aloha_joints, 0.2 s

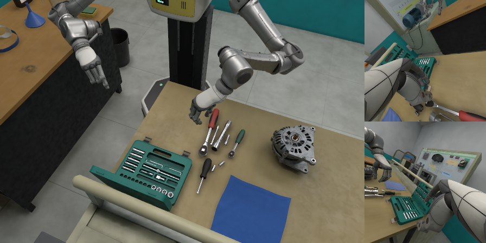R joints 40 46 -38 124 49 -47 31, 625 -52 242, 19 48 -86, 65 59 48, 37, tips 13 14 134, 16 88 135, 6 47 80, -11 43 72. L joints 21 59 -12 124 71 -77 0, 565 315 162, 0 0 -100, -70 71 0, 23, tips 15 -31 134, 25 -69 135, 6 -70 135, -11 -70 131. Torso joints 680. Camera 1195 484 993, -55 -22 -80, -38 92 1
[0.373, 1.023, -0.213, 2.161, 1.241, -1.336, -0.007, 0.22, 0.015, -0.031, 0.134, 0.025, -0.069, 0.135, 0.006, -0.070, 0.135, -0.011, -0.070, 0.131, 0.697, 0.802, -0.661, 2.158, 0.858, -0.822, 0.536, 0.36, 0.013, 0.014, 0.134, 0.016, 0.088, 0.135, 0.006, 0.047, 0.080, -0.011, 0.043, 0.072, 0.680]

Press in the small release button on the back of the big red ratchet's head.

[0.350, 1.040, -0.203, 2.126, 1.343, -1.317, -0.182, 0.21, 0.015, -0.032, 0.134, 0.025, -0.068, 0.135, 0.006, -0.070, 0.135, -0.011, -0.070, 0.131, 0.714, 0.770, -0.710, 2.076, 0.985, -0.640, 0.340, 0.36, 0.013, 0.014, 0.134, 0.016, 0.088, 0.135, 0.006, 0.047, 0.080, -0.011, 0.043, 0.072, 0.680]
